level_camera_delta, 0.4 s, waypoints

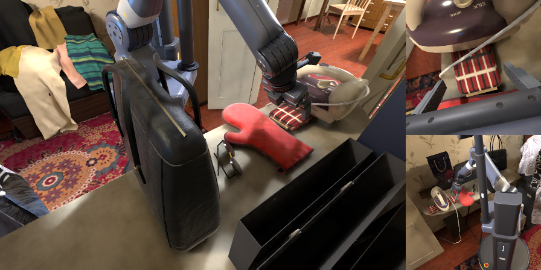R 259 355 491, 46 82 33, 58 0 -82, 110. Camera 1277, 0 70 72, 100 1 0

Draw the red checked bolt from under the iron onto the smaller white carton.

R505522503500499500500
